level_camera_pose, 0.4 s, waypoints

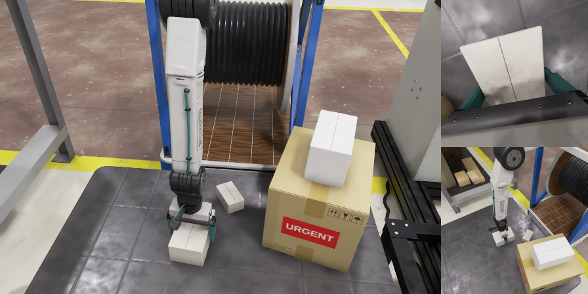R -82 857 677, 0 100 1, -98 0 21, 110. Camera 1049, 0 62 79, 100 0 0
R480714419500600501402500521110

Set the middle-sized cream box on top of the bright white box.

R480715419500600500402500521107
